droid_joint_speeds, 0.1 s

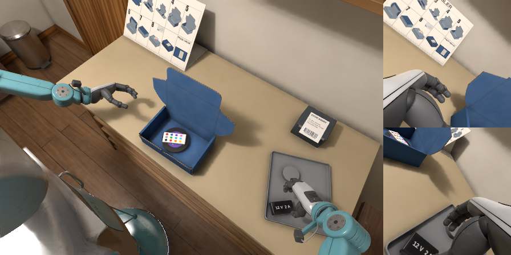R joints 64 73 -61 79 107 -57 -46, 519 -448 96, 0 1 -100, 75 66 0, 56, tips 15 11 124, 21 83 125, 4 82 125. L joints 72 79 -100 124 144 15 23, 471 211 129, 28 -93 -25, -89 -35 30, 62, tips 15 -8 124, 21 -85 125, 4 -85 126. Torso joints 291. Base. Camera 207 -287 833, 39 29 -87, 61 -79 1

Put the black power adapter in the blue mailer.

[-0.26, -0.13, 0.01, -0.25, 0.15, 0.16, -0.39, 0.31, 0.000, 0.000, 0.000, 0.000, 0.000, 0.000, 0.000, 0.000, 0.000, 0.01, -0.01, -0.01, -0.01, 0.02, 0.00, -0.02, 0.35, 0.000, 0.000, 0.000, 0.000, 0.000, 0.000, 0.000, 0.000, 0.000, 0.000, 0.000, 0.000, 0.00]
